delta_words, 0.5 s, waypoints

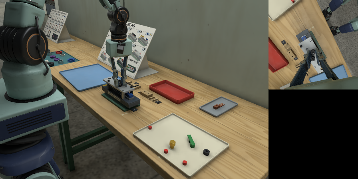R -60 415 917, 0 100 0, -92 0 -39, 18. Base. Camera 522, 0 45 90, 100 -1 0

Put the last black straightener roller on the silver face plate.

R up 4 tipaway 0 open 10 B500500500
